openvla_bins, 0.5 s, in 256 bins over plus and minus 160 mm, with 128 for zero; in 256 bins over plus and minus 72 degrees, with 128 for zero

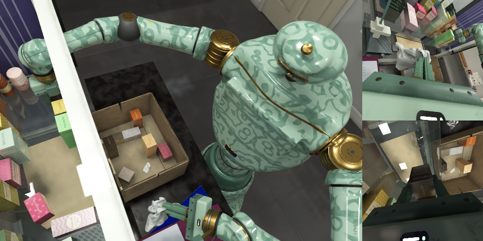R -424 -64 917, -4 61 79, 90 -33 30, 49. L -38 246 735, -88 -13 45, 11 -99 -8, 3. Base. Camera 1171, 11 -49 -86

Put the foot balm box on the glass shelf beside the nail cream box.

135 141 124 128 128 128 88 128 128 128 128 128 128 12 128 128 128
